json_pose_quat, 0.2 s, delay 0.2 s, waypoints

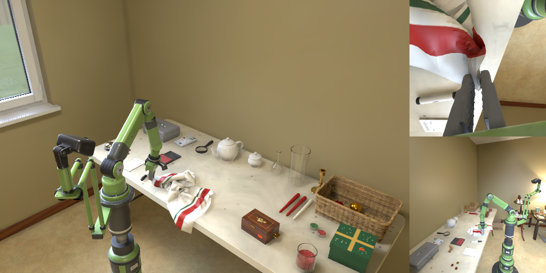R 118 338 47, -19 7 -98, -35 -94 -1, 12. Camera 363 -1301 1153, 3 89 -45, 100 -4 0
{"arm": {"position": [0.118, 0.338, 0.047], "rotation": [0.020, -0.980, 0.175, 0.098], "gripper": 0.012}}

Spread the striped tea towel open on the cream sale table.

{"arm": {"position": [0.132, 0.335, 0.104], "rotation": [0.019, -0.980, 0.174, 0.098], "gripper": 0.052}}
